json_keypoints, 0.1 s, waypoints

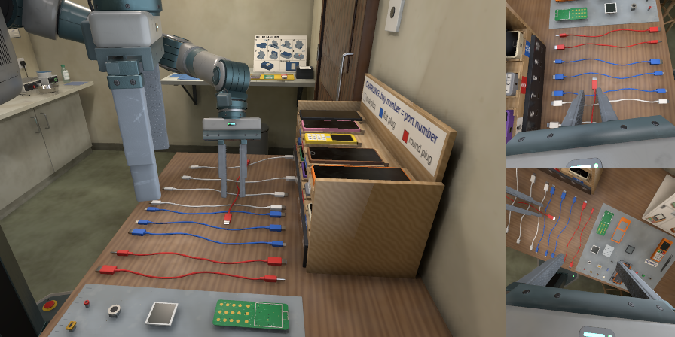R 465 -355 253, 0 0 -100, 0 -100 0, 128. L 588 -120 55, -7 -42 -91, -99 15 0, 30. Camera 524 -717 416, 16 88 -45, 98 -18 0
{"right": {"points": [465.4, -355.5, 373.1, 465.4, -281.3, 253.2, 465.2, -429.3, 252.9]}, "left": {"points": [595.6, -69.6, 163.6, 563.1, -115.9, 54.9, 612.5, -123.3, 54.7]}}

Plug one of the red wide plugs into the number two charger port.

{"right": {"points": [465.0, -355.2, 373.0, 465.1, -281.0, 253.1, 465.0, -429.0, 252.8]}, "left": {"points": [587.3, -86.7, 146.6, 548.7, -127.9, 37.8, 596.6, -142.0, 37.6]}}
